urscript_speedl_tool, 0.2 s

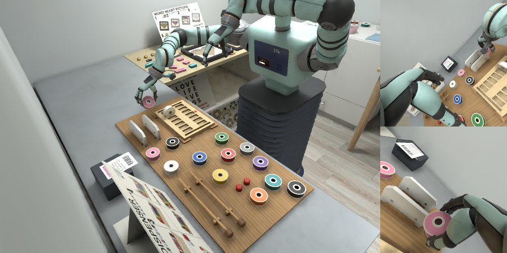R -221 573 920, -6 100 -1, -87 -6 -49, 51, tips 13 7 105, 20 70 105, 6 70 105. L 71 361 843, 0 100 0, 80 0 60, 81, tips 13 10 103, 20 -89 104, 5 -89 105. Base. Camera 704, -4 62 78, 100 6 0

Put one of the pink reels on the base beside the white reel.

speedl(in_tool([0.049, -0.105, -0.047, 0.00, -0.70, -0.14]), a=5) # right
rq_move(142) # right
set_thumb([0.000, 0.000, 0.000]) # right
set_index([0.000, 0.000, 0.000]) # right
set_middle([0.000, 0.000, 0.000]) # right
speedl(in_tool([-0.002, -0.001, 0.000, 0.00, 0.00, 0.00]), a=5) # left
rq_move(0) # left
set_thumb([0.000, 0.000, 0.000]) # left
set_index([0.000, 0.000, 0.000]) # left
set_middle([0.000, 0.000, 0.000]) # left
set_base([0.000, 0.000, 0.00])
